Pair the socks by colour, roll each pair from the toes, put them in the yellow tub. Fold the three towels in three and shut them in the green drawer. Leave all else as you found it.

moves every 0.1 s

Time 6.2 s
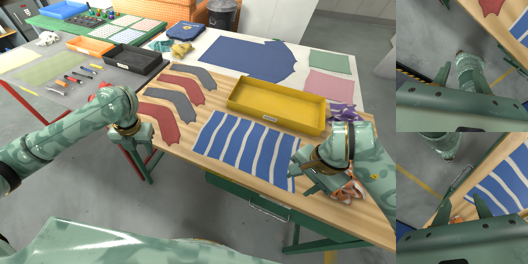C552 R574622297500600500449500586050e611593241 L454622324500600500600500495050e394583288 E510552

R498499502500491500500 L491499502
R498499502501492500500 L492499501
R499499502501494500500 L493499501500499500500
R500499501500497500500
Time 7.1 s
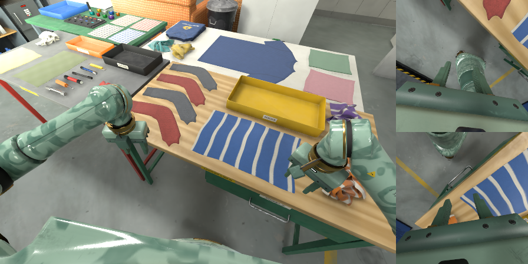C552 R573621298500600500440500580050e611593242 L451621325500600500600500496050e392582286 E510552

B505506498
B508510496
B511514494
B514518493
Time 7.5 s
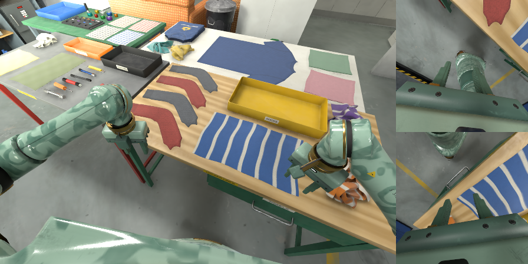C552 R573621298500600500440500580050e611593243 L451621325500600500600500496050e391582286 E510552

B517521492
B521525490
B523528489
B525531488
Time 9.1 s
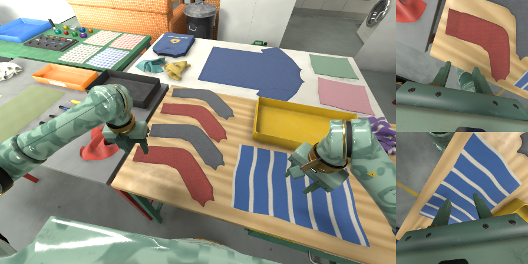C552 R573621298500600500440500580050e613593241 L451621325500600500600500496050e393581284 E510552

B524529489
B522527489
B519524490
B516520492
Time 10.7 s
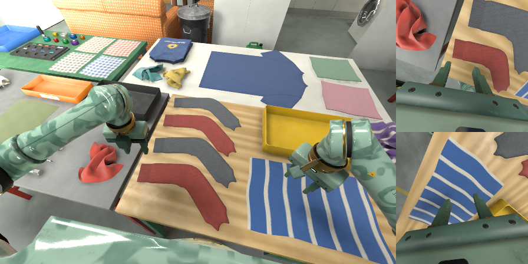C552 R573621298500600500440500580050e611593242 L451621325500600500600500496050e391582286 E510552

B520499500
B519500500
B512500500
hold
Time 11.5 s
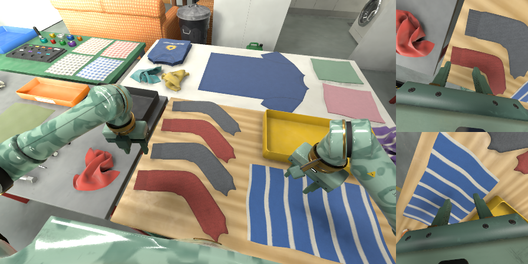C552 R573621298500600500440500580050e611593242 L451621325500600500600500496050e392582286 E510552

R500502500 L500502500e495493504
R500508499e494514499 L500508499e489487510
R500517499e491525499 L500516500e488490512
R500523500e492529499 L500523500e490497511
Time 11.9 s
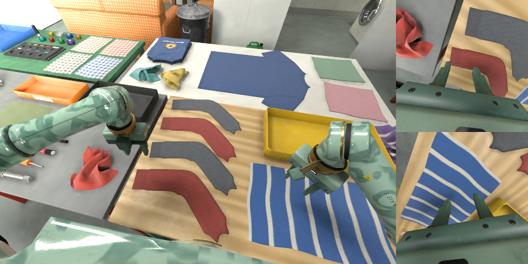C552 R573622297500600500440500580050e609594241 L451622324500600500600500496050e388573289 E510552

R500527501e494529498 L499527500e493503508
R500523500e499523500 L499523500e495508507
R500520499e501521501 L500520500e497510506
R500520499e502520502 L500519500e497511506
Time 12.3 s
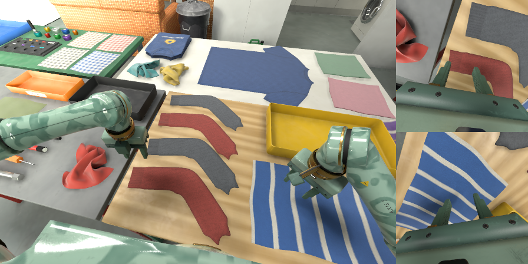C552 R572623294500600500440500580050e607596238 L450624322500600500600500496050e385567290 E510552

R500519500e503519503 L500518500e497511506
R500517500e504518504 L500517499e497511506
R500512500e506514506 L500512500e497508506
Re505506504 L500504500e498501505
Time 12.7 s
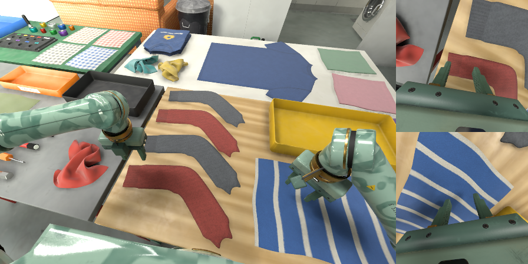C552 R572621292500600500440500580050e609595237 L450621319500600500600500496050e384563290 E510552

R500500499
L500499499
L500500499
hold
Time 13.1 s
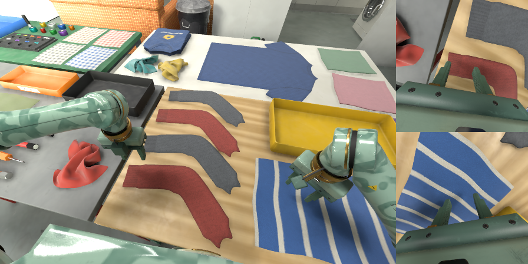C552 R572621292500600500440500580050e609596238 L450621319500600500600500496050e384562290 E510552

hold
R501500501500499499500
R503501503501497498500
R505503506503495497500
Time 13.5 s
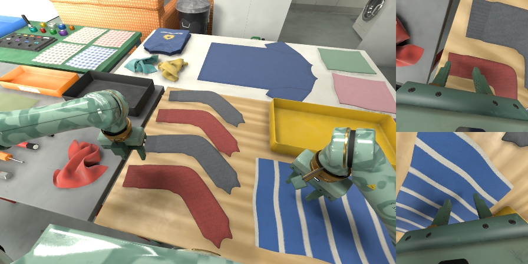C552 R573621293501600501439500579050e609595238 L450621319500600500600500496050e384562290 E510552

R508504509505492495500
R511504512506490492500
R513505515506487490500e497503499
R515504518507484488500e495504498
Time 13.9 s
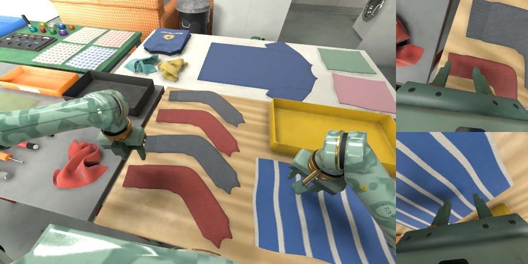C552 R578624299514598511425503566050e608596238 L450621319500600500600500496050e383562290 E510552

R517504520508481485500e496504497
R519503523508478483500e497504497
R520500526508476480500e497504497
R520496528508473476500e496504497
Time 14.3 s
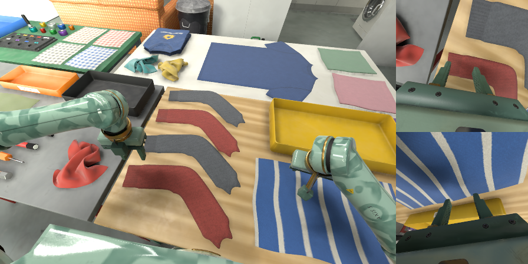C552 R587624310533589530410521538050e607598237 L450621319500600500600500496050e383562290 E510552

R518493529507471472500e495504496
R515489530505470469500e495504496
R511485531504468466500e495505496
R506481532503467461500e495505495
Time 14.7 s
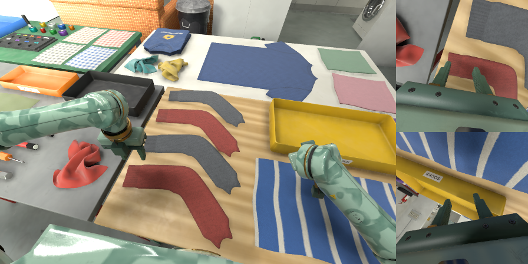C552 R593619324552565556422563498050e605599236 L450621319500600500600500496050e384562290 E510552

R498476531501466456500e494505495
R489474529500466453500e494505495
R479473527499466449500e494506494
R468471527501468448500e494505496
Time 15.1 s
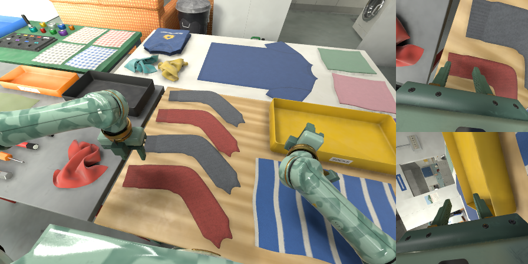C552 R587608337550527582492596473050e602602234 L450621319500600500600500496050e384562290 E510552

R457468529506470455500e495503503
R447463533511471465500e495501512
R441461533514471475500e495498519
R434460530515470478500e495496523
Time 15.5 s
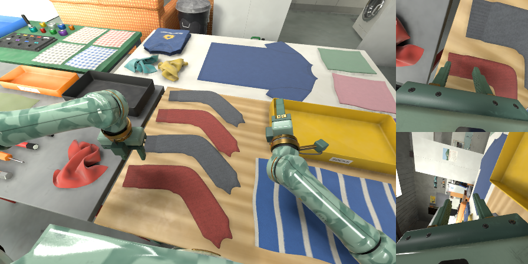C552 R564592351516493598548588498050e599602239 L450621319500600500600500496050e384562290 E510552

R429463523515470478500e495495525
R425469515514469477500e495493526
R425476506513468476500e495492525
R426483498512469476500e495491525
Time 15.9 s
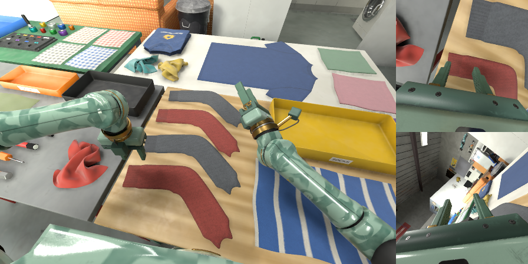C552 R531580357466477591566563541050e596600250 L450621319500600500600500496050e384562290 E510552

R428491491511469475500e495489526
R432500486511469473500
R439508481510470473500
R447516477508471472500
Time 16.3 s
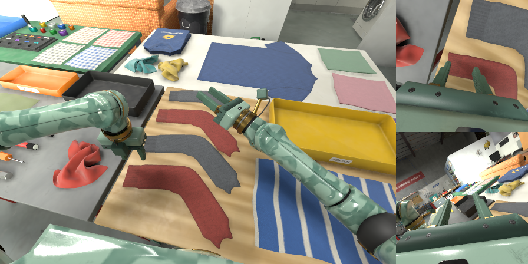C552 R503581351423487563558527577050e592596261 L450621319500600500600500496050e384562290 E510552

R456522476508472471500
R466528476507473470500e495483525
R476532476506474470500e493484522
R487534478506476469500e493483522
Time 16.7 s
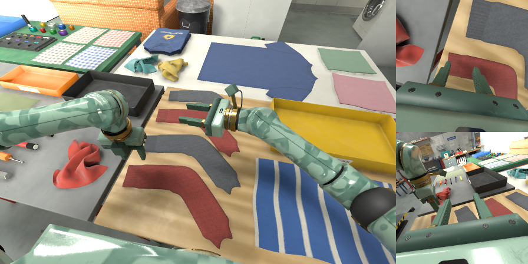C552 R489594341407521529529497596050e590589271 L450621319500600500600500496050e384562290 E510552

R497534482506478469500e493482521
R505533486506480470500e493482519
R513531489505481471500e493482518
R520528492504483471500e493482517
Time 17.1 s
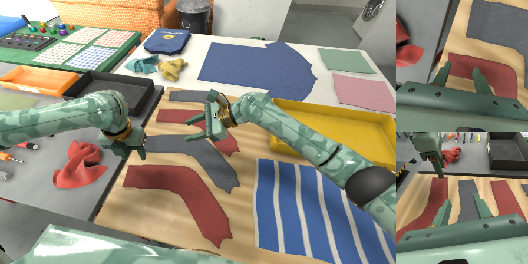C552 R492607336417555508499484599050e587582279 L450621319500600500600500496050e384562290 E510552

R526524497505485472500e493483515
R529520500505486473500e493483514
R531515502504487474500e493484513
R532511505504489476500e493485512
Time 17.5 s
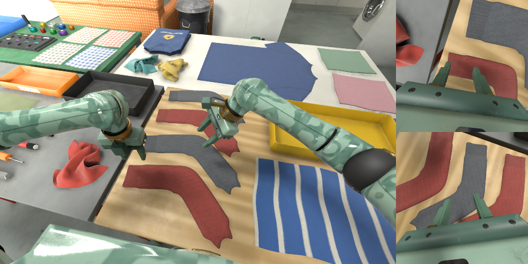C552 R506617336450586497468484593050e585575285 L450621319500600500600500496050e384562290 E510552

R531506507503491478500e494486510
R530503507503492479500e494487509
R529500508503492481500e494488508
R526498508503493483500e495489507
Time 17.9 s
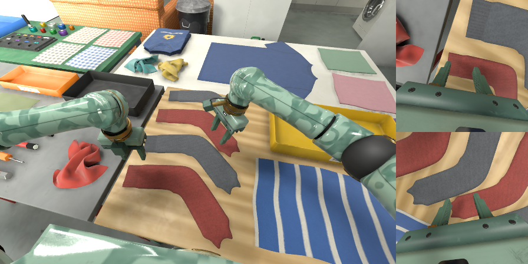C552 R520618339478597497453492588050e582570289 L450621319500600500600500496050e384562290 E510552

R524497508503495485500e496491506
R520495507502496488500e496492504
R516495505502497490500e496493504
R513496504502497492500e497495504
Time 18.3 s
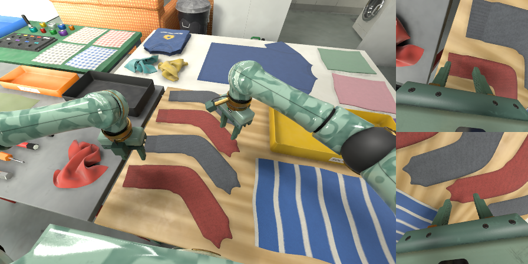C552 R528617342495600500447498585050e581566291 L450621320500600500600500496050e384562290 E510552

R509497503501498494500e498497502
R505498502500499496500
hold
hold
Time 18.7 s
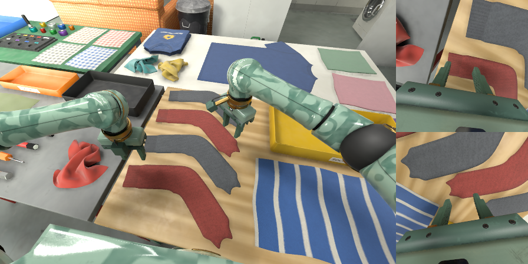C552 R530616343500600500445500584050e580565292 L450621319500600500600500496050e384562290 E510552

hold
hold
R500500499500500500490 L503499510500500500490
L505499522
R500502500 L507500528
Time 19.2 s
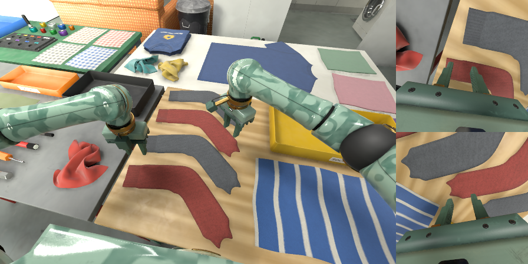C552 R530617343500600500445500584040e580565292 L451621326500600499600500496040e386563293 E510552

R500503500 L508501531
R500503499 L508500533
R500503499 L508500535
R500504499 L509500536
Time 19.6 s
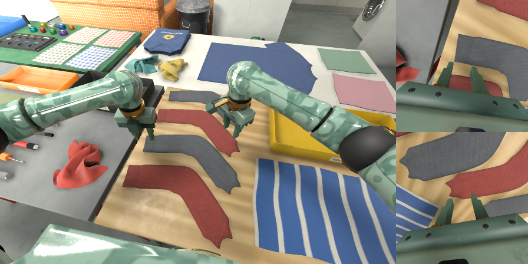C552 R530618343500600500445501584040e580566291 L455622341500600499600500496040e394565300 E510552

R500505500501500501500 L509501538
R500505500 L509501538501499500500
R500505499 L509501537
R500506499 L508501535
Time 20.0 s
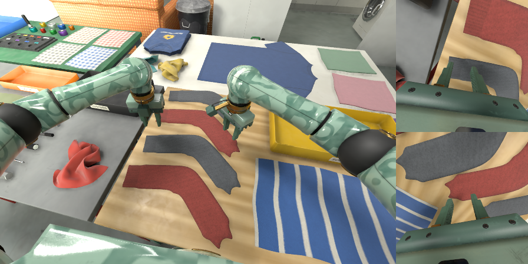C552 R530621343500600500445499584040e580568290 L459623358500600499600500497040e405566307 E510552

R500508500 L508501534
R500508500 L507501532
R500507499 L506502529
R500507499 L506502524
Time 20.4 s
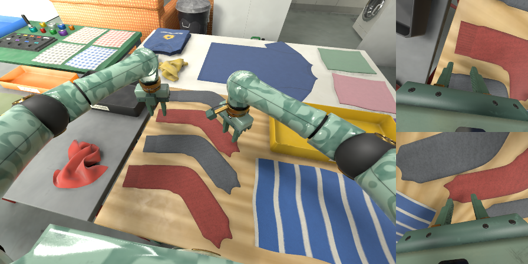C552 R530624343500600500445499584040e579570290 L462624371500600499600500497040e418565312 E510552

R500509499 L505503520
R500512499 L503507518
R501514500 L502514516
R500517500 L503520513
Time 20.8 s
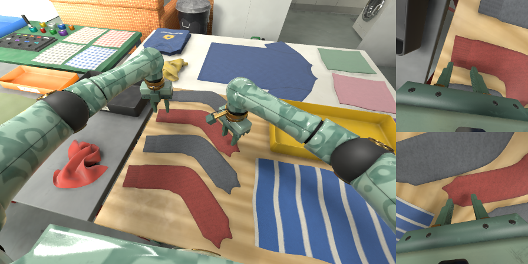C552 R530630343500600500445499584040e578572289 L464628379500600499600500497040e429565315 E510552

R500519499 L503525511
R500516499 L502523508
R500512500 L501518506
R500507499 L500510504
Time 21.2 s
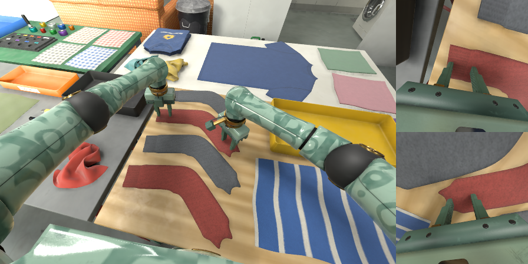C552 R530637343500600500445500584040e576575287 L465637382500600499600500497040e440566316 E510552

hold
R500499500
hold
hold
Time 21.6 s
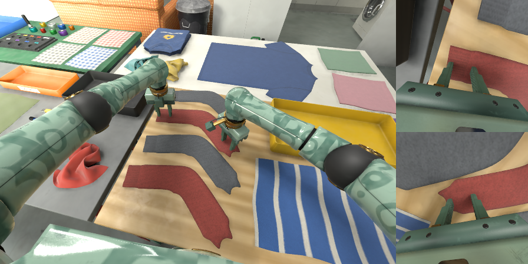C552 R530637343500600500445499584040e576576287 L465638382500600500600500497040e441566316 E510552

R500501500 L500501499
R500502499 L500502499
R500502499 L500502500
R500503500 L500503500
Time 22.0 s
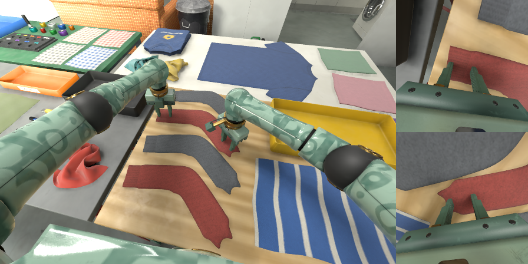C552 R530638343500600501445499584040e576576287 L465638382500600500600500497040e442566316 E510552

R500504500 L500504499
R500504500 L500506499
R500505500
R500506500500500500497 L500507499
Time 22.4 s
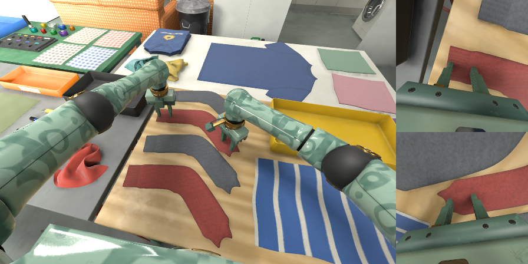C552 R530639344500600501445499584040e576576288 L465638383500600500600500497039e443566317 E510552

R500506500499500500509
hold
hold
R500506499500501500500
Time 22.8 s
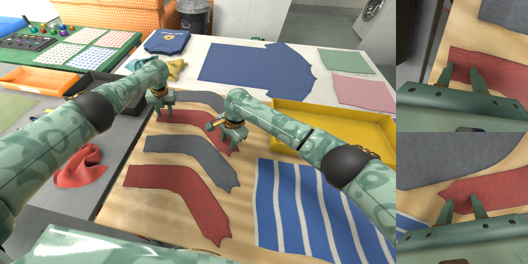C552 R530639344500600500445499584039e575576288 L465638383500600500600500497039e443566317 E510552

hold
hold
R499504501500500500490 L502505499500500500490
R498502503500500500490 L504503499500500500490
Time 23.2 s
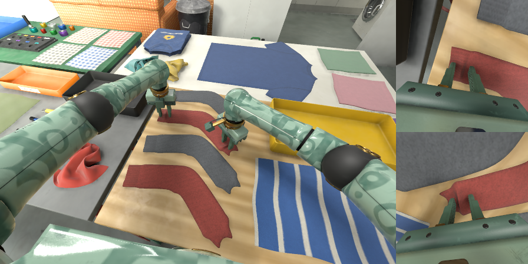C552 R530638344500600501446499584029e575576288 L466638383499600501600501497030e443566316 E510552

R499502503499500500497 L503503499499500500497
R499502501
hold
hold
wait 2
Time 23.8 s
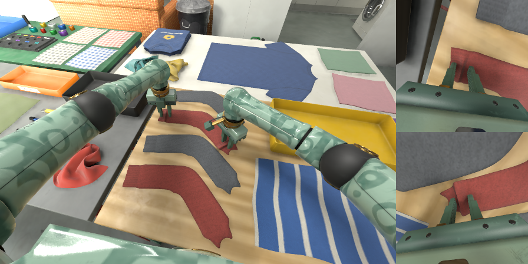C552 R529638344500600500446500584027e574576288 L466638383499600500600501497027e444566316 E510552

R499502502500500500490 L503503499500500499490
R498502503500500500490 L505503499500500499490
R498502502500500500495 L503503499500500500497
hold
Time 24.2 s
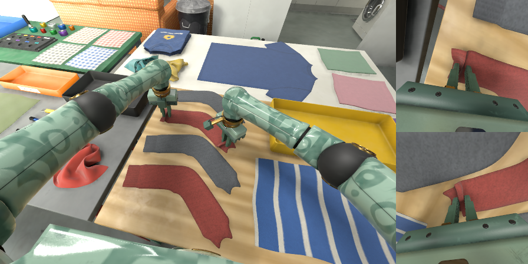C552 R529638345500600500446499584014e573576288 L467638382500600500600500497015e444566316 E510552

L500503500500500500497
hold
L500503499
hold
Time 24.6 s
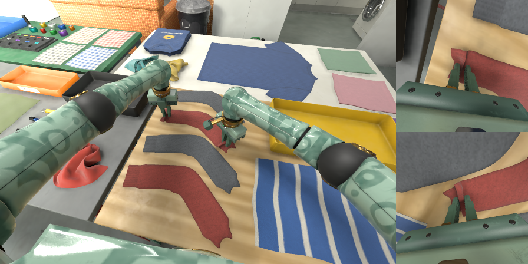C552 R529638345500600501446499584014e573576289 L467638382500600500600500497012e444566316 E510552

hold
R499502502500500500493 L502503499499500500494
R498502503500500500493 L504503499499500500494
L504503500
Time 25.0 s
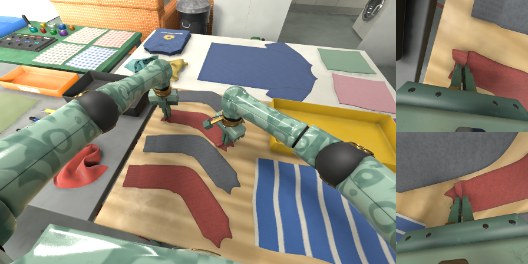C552 R528638346500600501446499584004e572575289 L468638382500600500600500497005e446565316 E510552

R499502501500500500495
hold
hold
hold
hold
